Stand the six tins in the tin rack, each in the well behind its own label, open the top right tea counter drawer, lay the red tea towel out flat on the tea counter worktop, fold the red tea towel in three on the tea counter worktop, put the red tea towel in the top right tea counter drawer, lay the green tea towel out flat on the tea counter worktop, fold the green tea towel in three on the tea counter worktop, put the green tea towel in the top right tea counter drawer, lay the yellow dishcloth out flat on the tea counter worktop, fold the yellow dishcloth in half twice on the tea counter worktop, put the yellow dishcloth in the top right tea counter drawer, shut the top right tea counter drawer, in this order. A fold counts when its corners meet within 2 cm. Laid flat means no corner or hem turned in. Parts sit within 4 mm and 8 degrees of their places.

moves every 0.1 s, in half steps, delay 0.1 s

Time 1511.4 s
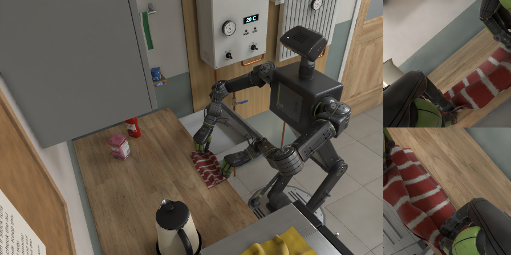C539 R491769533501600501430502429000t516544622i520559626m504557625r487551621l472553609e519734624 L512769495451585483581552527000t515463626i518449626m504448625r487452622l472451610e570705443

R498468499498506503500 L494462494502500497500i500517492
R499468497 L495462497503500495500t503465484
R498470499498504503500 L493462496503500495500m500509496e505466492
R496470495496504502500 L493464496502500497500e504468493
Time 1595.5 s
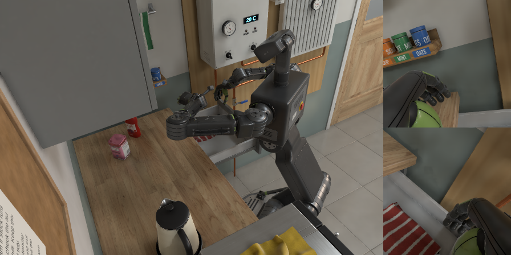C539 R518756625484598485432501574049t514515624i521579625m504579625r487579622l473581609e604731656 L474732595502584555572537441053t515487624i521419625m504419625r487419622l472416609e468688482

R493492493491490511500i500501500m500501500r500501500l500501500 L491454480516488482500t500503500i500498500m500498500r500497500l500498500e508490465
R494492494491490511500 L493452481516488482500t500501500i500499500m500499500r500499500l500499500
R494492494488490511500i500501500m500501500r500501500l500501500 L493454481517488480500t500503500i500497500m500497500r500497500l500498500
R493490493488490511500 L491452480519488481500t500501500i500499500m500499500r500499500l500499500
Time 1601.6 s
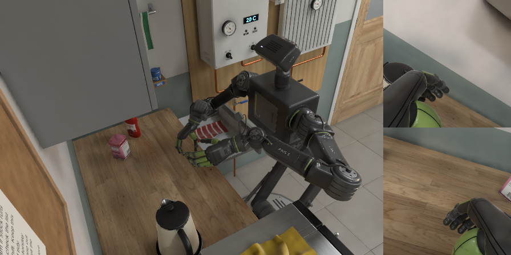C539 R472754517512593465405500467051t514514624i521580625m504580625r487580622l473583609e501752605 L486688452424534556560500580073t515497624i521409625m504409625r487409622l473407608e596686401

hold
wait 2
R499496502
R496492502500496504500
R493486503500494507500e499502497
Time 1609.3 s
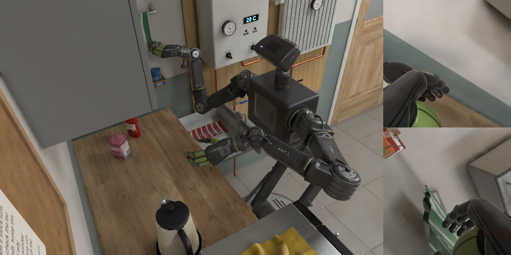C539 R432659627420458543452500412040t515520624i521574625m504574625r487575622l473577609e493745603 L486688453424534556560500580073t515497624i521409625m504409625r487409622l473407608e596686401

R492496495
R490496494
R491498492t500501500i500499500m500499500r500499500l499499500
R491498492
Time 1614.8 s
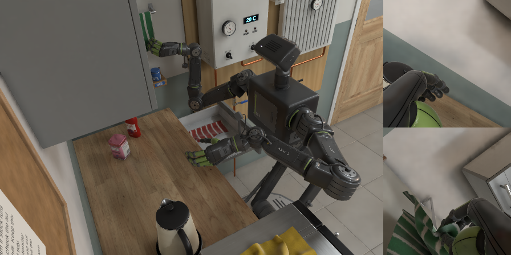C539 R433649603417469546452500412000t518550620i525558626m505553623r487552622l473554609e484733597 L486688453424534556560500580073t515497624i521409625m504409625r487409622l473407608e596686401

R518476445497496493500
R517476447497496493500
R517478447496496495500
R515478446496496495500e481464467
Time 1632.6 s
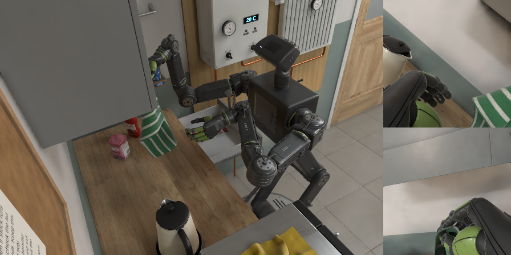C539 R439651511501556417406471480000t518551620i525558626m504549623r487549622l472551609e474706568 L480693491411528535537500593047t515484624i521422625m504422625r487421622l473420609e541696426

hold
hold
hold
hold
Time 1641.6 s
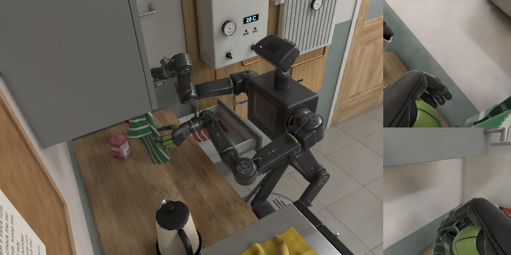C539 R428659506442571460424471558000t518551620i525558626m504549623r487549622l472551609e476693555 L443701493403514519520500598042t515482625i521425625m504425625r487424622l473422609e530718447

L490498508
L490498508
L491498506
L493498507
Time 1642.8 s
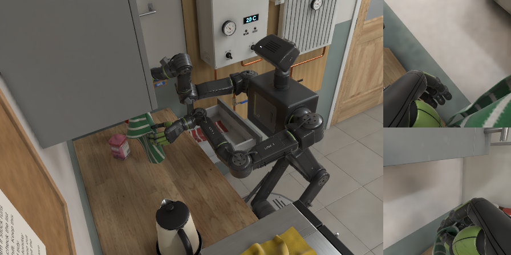C539 R428659507442571460424471558000t518551620i525558626m504549623r487549622l472551609e476693555 L436702498403514519520500598042t515482625i521425625m504425625r487424622l473422609e527714453

hold
hold
hold
L504496498
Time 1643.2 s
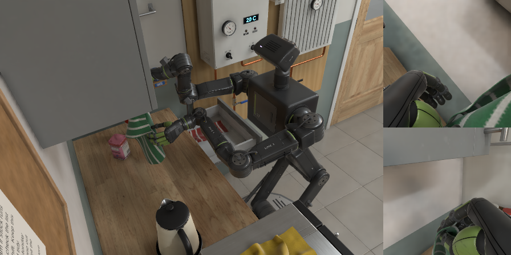C539 R428659507442571460424471558000t518551620i525558626m504549623r487549622l472551609e476693555 L436702498403515519520500598042t515482625i521425625m504425625r487424622l473422609e527714453

L506496499
hold
hold
hold
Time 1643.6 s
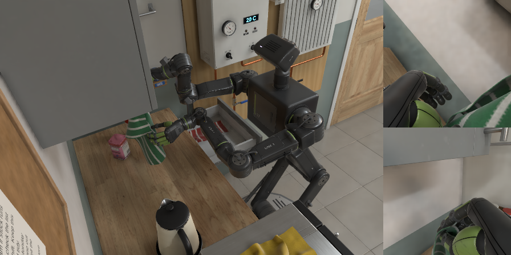C539 R428659507442571460424471558000t518551620i525558626m504549623r487549622l472551609e476693555 L436702498403515519520500598042t515482625i521425625m504425625r487424622l473422609e527714453

hold
hold
hold
hold
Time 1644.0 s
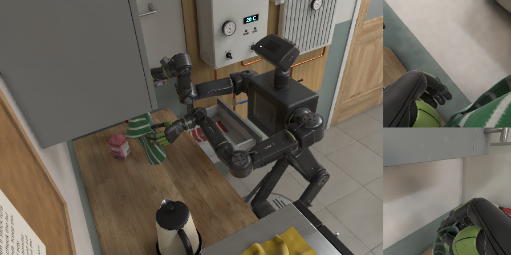C539 R428659507442571460424471558000t518551620i525558626m504549623r487549622l472551609e476693555 L436702498403515519520500598042t515482625i521425625m504425625r487424622l473422609e527714453

hold
hold
hold
hold
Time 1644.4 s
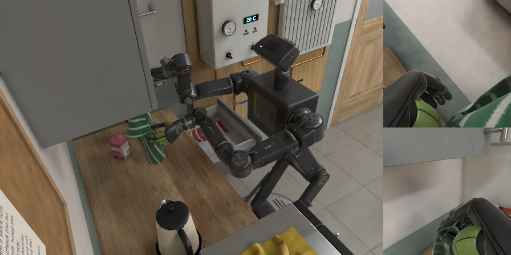C539 R428659507442571460424471558000t518551620i525558626m504549623r487549622l472551609e476693555 L436702498403515519520500598042t515482625i521425625m504425625r487424622l473422609e527714453

hold
hold
hold
hold
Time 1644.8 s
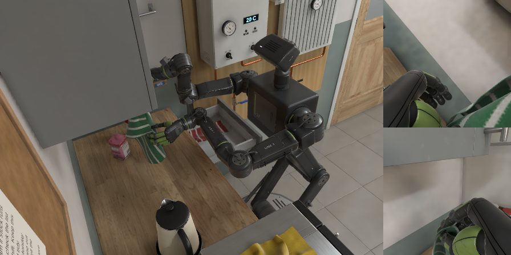C539 R428659507442571460424471558000t518551620i525558626m504549623r487549622l472551609e476693555 L436702498403515519520500598042t515482625i521425625m504425625r487424622l473422609e527714453

hold
hold
hold
hold
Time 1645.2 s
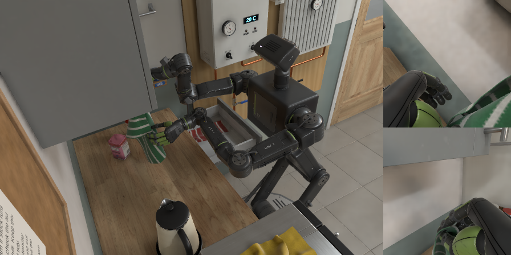C539 R428659507442571460424471558000t518551620i525558626m504549623r487549622l472551609e476693555 L436702498403515519520500598042t515482625i521425625m504425625r487424622l473422609e527714453

hold
hold
hold
L514500490e507518493
L523504482e514532485
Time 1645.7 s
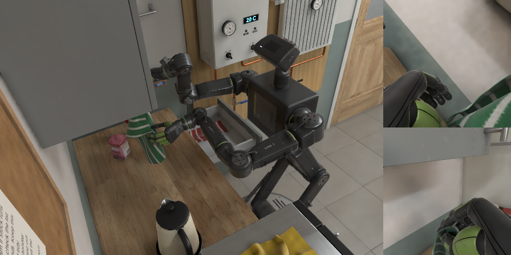C539 R428659507442571460424471558000t518551620i525558626m504549623r487549622l472551609e476693555 L437702498403514519520500598042t515482625i521425625m504425625r487424622l473422609e527716452

L524508480499500502500e516530482
L519508481
L511512483
L505518484
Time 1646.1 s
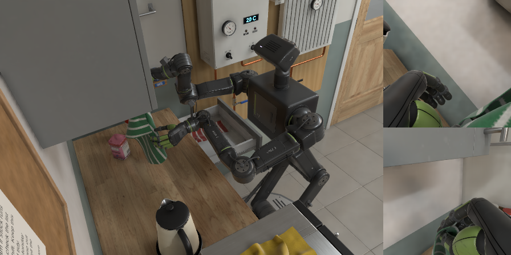C539 R428659506442571460424471558000t518551620i525558626m504549623r487549622l472551609e476693555 L441704494403514519520500598042t515482625i521425625m504425625r487424622l473422609e530720449

L498522485
L492522486
L490520486
L489518488
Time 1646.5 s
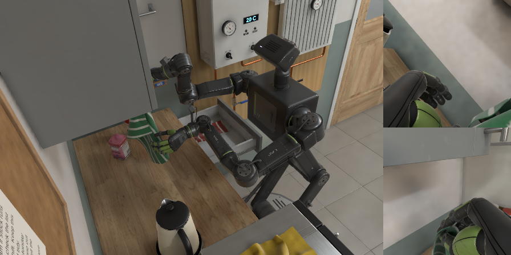C539 R428659506442571460424471558000t518551620i525558626m504549623r487549622l472551609e476693555 L439709491403514519520500598042t515482625i521425625m504425625r487424622l473422609e532723447

L482512491
L477506495
L477502500
L477500502
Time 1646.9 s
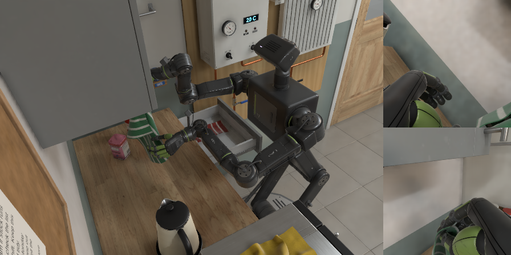C539 R428659506442571460424471558000t518551620i525558626m504549623r487549622l472551609e476693555 L434712489403514519519500598042t515482625i521425625m504425625r487424622l473422609e531724449

L482498510
L488496516
L489496521e488486519
L490494524e485474517
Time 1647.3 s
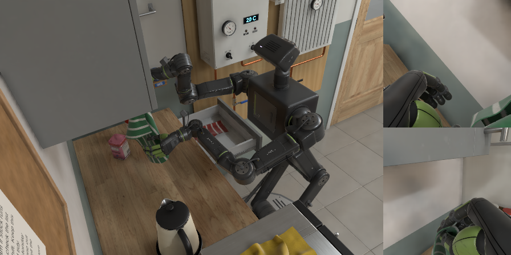C539 R428659507442571460424471558000t518551620i525558626m504549623r487549622l472551609e476693555 L430712492403514519520500598042t515482625i521425625m504425625r487424622l473422609e529722453

L495494516e489478510
hold
hold
hold
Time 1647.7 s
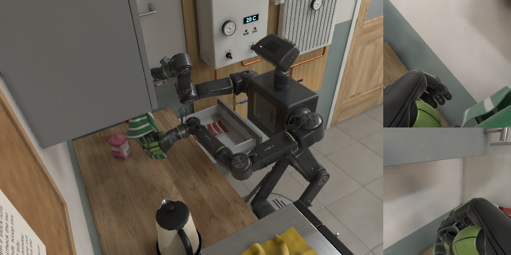C539 R428659507442571460424471558000t518551620i525558626m504549623r487549622l472551609e476693555 L428711495403514519519500598042t515482625i521425625m504425625r487424622l473422609e528719454

hold
hold
hold
hold
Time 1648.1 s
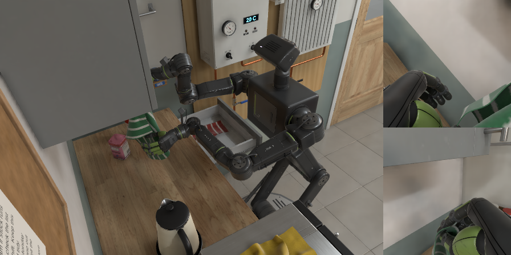C539 R428659507442571460424471558000t518551620i525558626m504549623r487549622l472551609e476693555 L428711495403514519520500598042t515482625i521425625m504425625r487424622l473422609e528719454

hold
hold
hold
hold
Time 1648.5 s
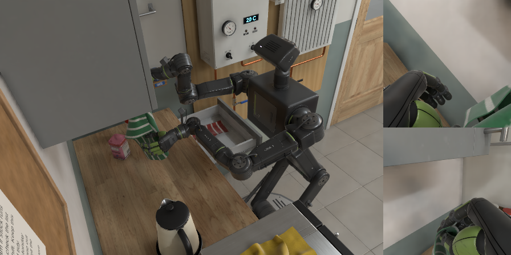C539 R428659507442571460424471558000t518551620i525558626m504549623r487549622l472551609e476693555 L428711495403514519520500598042t515482625i521425625m504425625r487424622l473422609e528719454

hold
hold
hold
hold
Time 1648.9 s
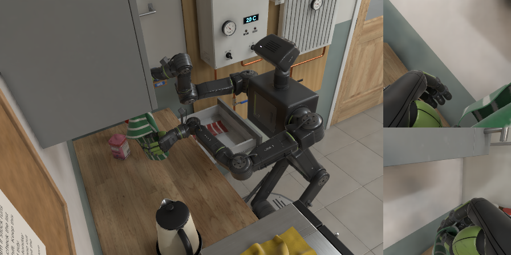C539 R428659507442571460424471558000t518551620i525558626m504549623r487549622l472551609e476693555 L428711495403514519520500598042t515482625i521425625m504425625r487424622l473422609e528719454

hold
hold
hold
hold
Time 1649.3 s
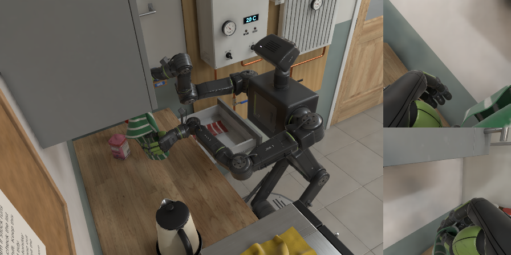C539 R428659507442571460424471558000t518551620i525558626m504549623r487549622l472551609e476693555 L428711495403514519520500598042t515482625i521425625m504425625r487424622l473422609e528719454

hold
hold
hold
hold
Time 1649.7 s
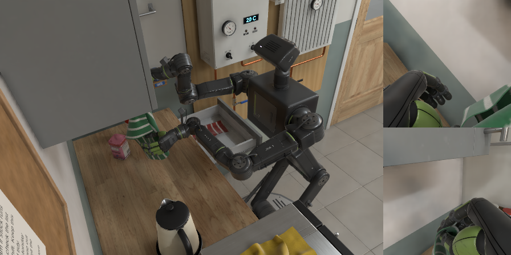C539 R428659507442571460424471558000t518551620i525558626m504549623r487549622l472551609e476693555 L428711495403514519520500598042t515482625i521425625m504425625r487424622l473422609e528719454

hold
hold
hold
hold
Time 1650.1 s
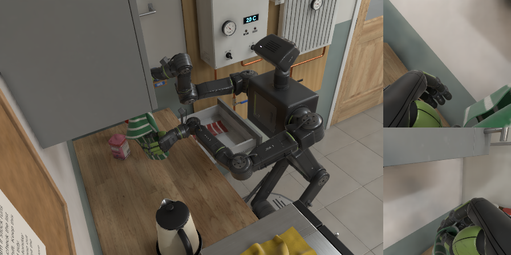C539 R428659507442571460424471558000t518551620i525558626m504549623r487549622l472551609e476693555 L428711495403514519520500598042t515482625i521425625m504425625r487424622l473422609e528719454

hold
hold
hold
hold
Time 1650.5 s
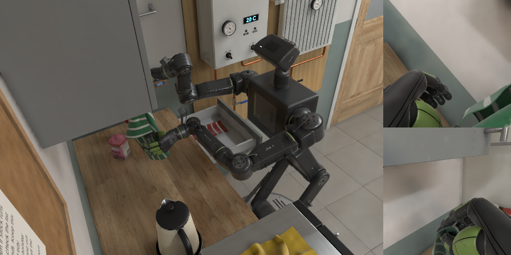C539 R428659507442571460424471558000t518551620i525558626m504549623r487549622l472551609e476693555 L428711495403514519520500598042t515482625i521425625m504425625r487424622l473422609e528719454

hold
hold
hold
hold
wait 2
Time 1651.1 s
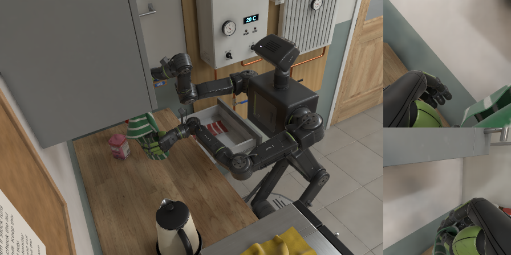C539 R428659507442571460424471558000t518551620i525558626m504549623r487549622l472551609e476693555 L428711495403514519520500598042t515482625i521425625m504425625r487424622l473422609e528719454

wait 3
Re499496506
R504496498e496482518
Re493472533
Re493464541
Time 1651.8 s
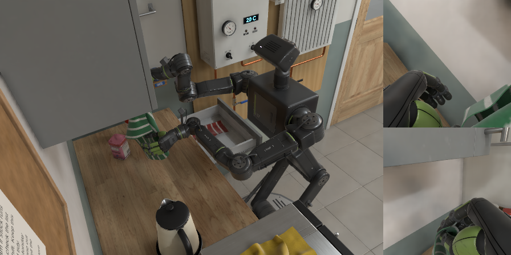C539 R428659506442571460424471558000t518551620i525558626m504549623r487549622l472551609e475690559 L428712495403514519519500598042t515482625i521425625m504425625r487424622l473422609e528719454

Re495462546
Re498458541
R506496499e502456539
Re503466533
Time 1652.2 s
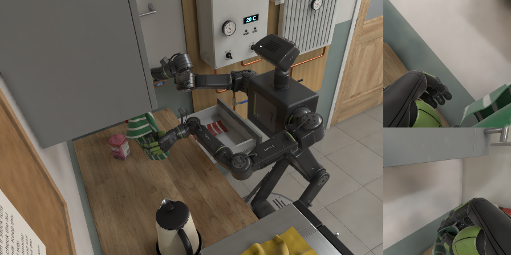C539 R428659506442571460424471558000t518551620i525558626m504549623r487549622l472551609e475681569 L428711495403514519520500598042t515482625i521425625m504425625r487424622l473422609e528719454

R504496500
hold
hold
hold
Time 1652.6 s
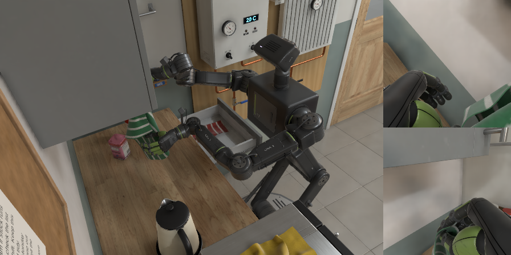C539 R428659507442571460424471558000t518551620i525558626m504549623r487549622l472551609e475679571 L428711495403514519520500598042t515482625i521425625m504425625r487424622l473422609e528719454

hold
L501498503m500499500r500499500
L499498506t500501500i500499500l500499500e494488506
L496498510m500499500
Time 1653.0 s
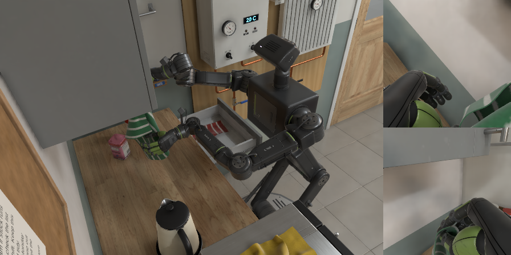C539 R428659507442571460424471558000t518551620i525558626m504549623r487549622l472551609e475679571 L428712495403514519520500598042t515482625i521425625m504424625r487424622l473422609e527718455

L496496510t500502500i500498500m500499500r500499500
L496498510502502501500i500499500m500499500r500499500l500499500
L497496508i500499500m500498500r500498500
L499498506t500501500l500499500
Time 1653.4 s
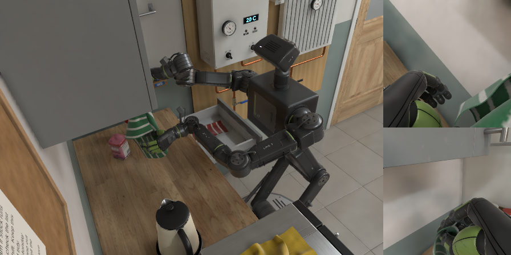C539 R428659507442571460424471558000t518551620i525558626m504549623r487549622l472551609e475679570 L426711498403513520520500598045t515483625i521423625m504423625r487423622l473421609e526718457

L499498506
L500498504
hold
hold
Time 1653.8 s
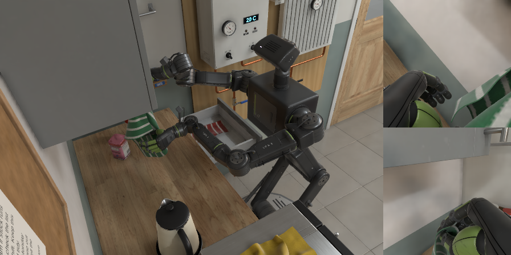C539 R428659507442571460424471558000t518551620i525558626m504549623r487549622l472551609e475679570 L426712499403513520520500598046t515484625i521423625m504422625r487422622l473420609e526718458

hold
hold
hold
hold
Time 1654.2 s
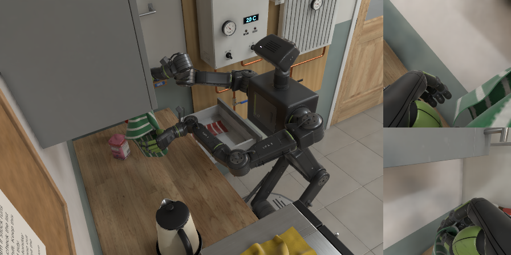C539 R428659506442571460424471558000t518551620i525558626m504549623r487549622l472551609e475679570 L426712499403513520520500598046t515484625i521423625m504422625r487422622l473420609e526718458

hold
hold
hold
hold
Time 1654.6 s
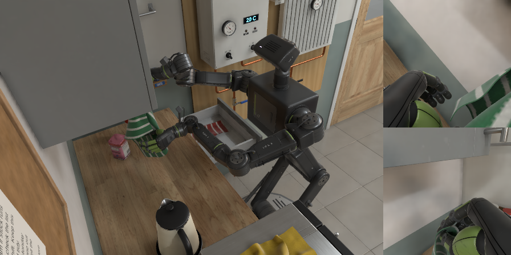C539 R428659507442571460424471558000t518551620i525558626m504549623r487549622l472551609e475679570 L426712499403513520520500598046t515484625i521423625m504422625r487422622l473420609e526718458

hold
hold
hold
hold
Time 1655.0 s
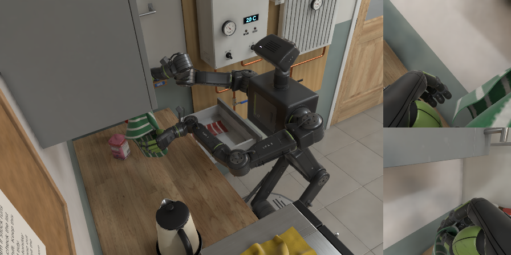C539 R428659507442571460424471558000t518551620i525558626m504549623r487549622l472551609e475679570 L426712499403513520520500598046t515484625i521423625m504422625r487422622l473420609e526718458

hold
hold
hold
hold
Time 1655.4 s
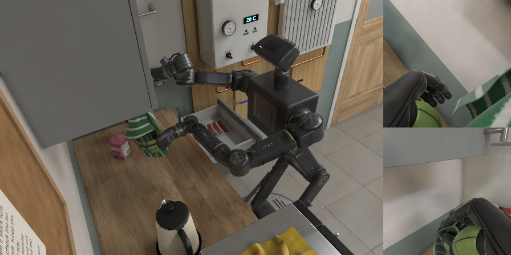C539 R428659507442571460424471558000t518551620i525558626m504549623r487549622l472551609e475679570 L426712499403513520520500598046t515484625i521423625m504422625r487422622l473420609e526718458

hold
hold
L503490499e496484500
L502482501e494474499
L503478499e494474499
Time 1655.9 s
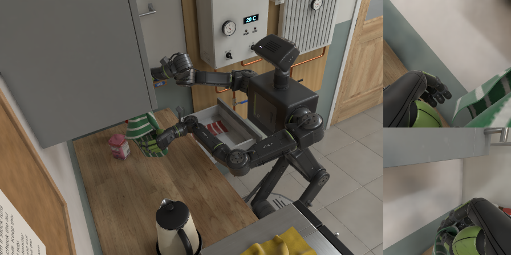C539 R428659507442571460424471558000t518551620i525558626m504549623r487549622l472551609e475679570 L425711499403513520520500598046t515484625i521423625m504422625r487422622l473420609e525715458

L503482499e496480500
L503480499
L503482499
L502480501498498499500
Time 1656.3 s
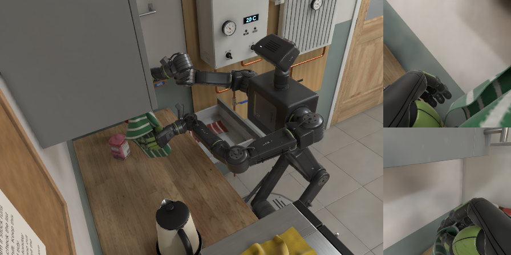C539 R428659507442571460424471558000t518551620i525558626m504549623r487549622l472551609e475679570 L425707499403513520520500598046t515484625i521423625m504422625r487422622l473420609e525712458

L502480501
L503480499500500500500
L503482499
hold
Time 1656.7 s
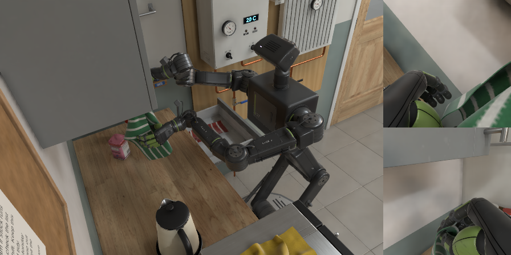C539 R428659507442571460424471558000t518551620i525558626m504549623r487549622l472551609e475679571 L425703499403514520520500598046t515484625i521423625m504422625r487422622l473420609e524710458

L504494500
hold
hold
hold
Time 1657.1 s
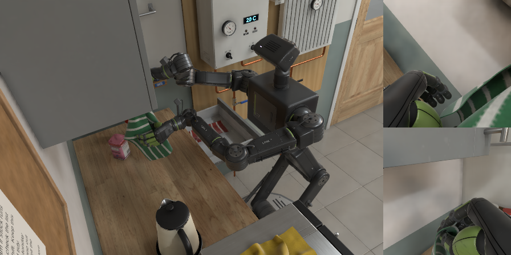C539 R428659507442571460424471558000t518551620i525558626m504549623r487549622l472551609e475679571 L425703499403514520520500598046t515484625i521423625m504422625r487422622l473420609e524710459

hold
L504498498
hold
hold
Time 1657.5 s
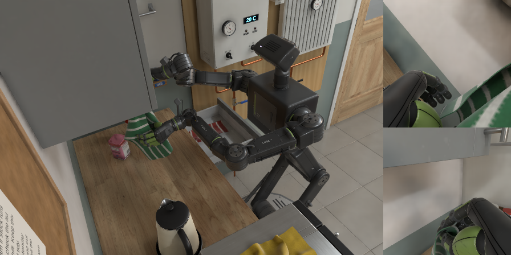C539 R428659507442571460424471558000t518551620i525558626m504549623r487549622l472551609e475679570 L425703499403514520520500598046t515484625i521423625m504422625r487422622l473420609e524710458

hold
hold
hold
hold
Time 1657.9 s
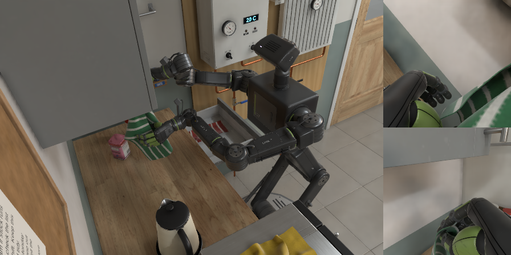C539 R428659507442571460424471558000t518551620i525558626m504549623r487549622l472551609e475679570 L425703499403514520520500598046t515484625i521423625m504422625r487422622l473420609e524710458

hold
hold
hold
hold
